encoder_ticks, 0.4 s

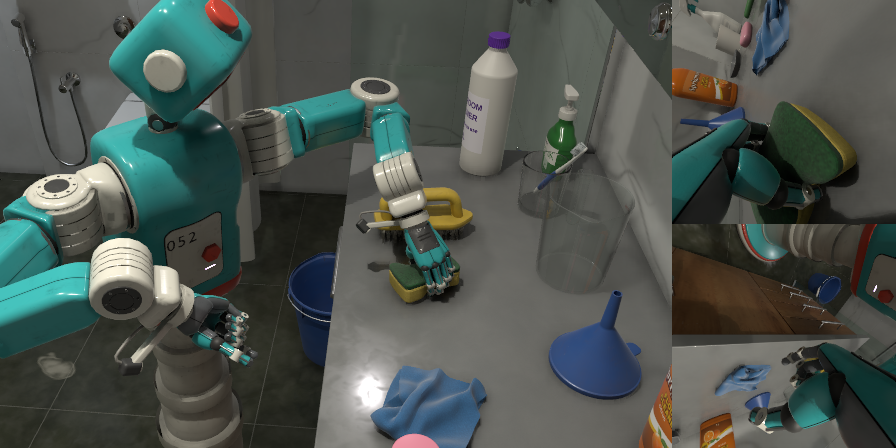R joints 91 62 -67 123 -77 64 63, 347 -81 122, 79 44 -44, -62 48 -63, 34, tips 10 1 82, 10 61 83, 4 29 49, -7 27 43, -15 26 39. L joints 113 95 -112 134 61 -59 26, 299 258 12, 1 19 -98, -95 29 4, 42, tips 11 1 82, 13 -52 83, 3 -51 83, -9 -49 81, -19 -50 72. Torso joints 324. Camera 789 -336 654, -62 53 -58, 65 76 1
3086,2748,1284,3443,1174,2774,2768,34,10,1,82,10,61,83,4,29,49,-7,27,43,-15,26,39,3329,3128,771,3570,2741,1373,2340,42,11,1,82,13,-52,83,3,-51,83,-9,-49,81,-19,-50,72,324

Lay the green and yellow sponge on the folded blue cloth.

3086,2748,1284,3443,1174,2774,2768,34,10,1,82,10,61,83,4,29,49,-7,27,43,-14,26,38,3349,3130,803,3574,2784,1337,2321,28,10,-4,82,14,-51,83,3,-50,82,-8,-46,81,-18,-48,72,324
